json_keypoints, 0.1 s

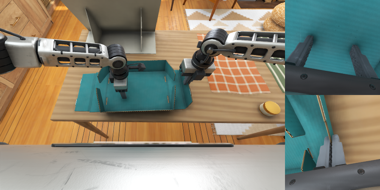R 402 -196 61, 0 7 -100, 3 -100 -7, 2. L 391 85 15, 0 0 -100, -100 -4 0, 69. Base. Head 0 63. Camera 100 0 523, 46 0 -89, 0 -100 0
{"right": {"points": [402.4, -204.2, 180.4, 402.1, -185.3, 61.3, 402.8, -207.2, 59.9]}, "left": {"points": [391.7, 84.8, 134.7, 346.9, 83.6, 14.9, 436.0, 86.8, 14.6]}, "base": [0.0, 0.0, 0.000], "head": [0.000, 1.100]}

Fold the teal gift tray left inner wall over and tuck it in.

{"right": {"points": [405.5, -199.7, 178.5, 404.2, -183.6, 59.1, 404.9, -206.2, 58.2]}, "left": {"points": [392.8, 85.2, 118.7, 345.0, 83.7, -0.1, 434.4, 86.7, -2.4]}, "head": [0.002, 1.099]}
